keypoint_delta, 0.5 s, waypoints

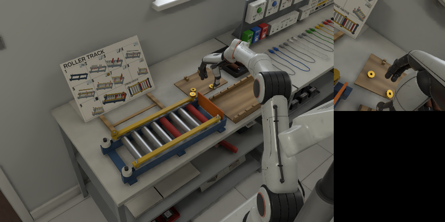R 216 1004 1252, -1 100 2, -51 -2 86, 69, tips 22 20 177, 33 108 178, 9 111 178, -14 57 93, -31 55 84. Base. Camera 1106, 0 70 72, 100 0 0

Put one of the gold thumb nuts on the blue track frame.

R525528539486500530506498476t500514500i500489500m500487500r500500500l500500500 B500500500
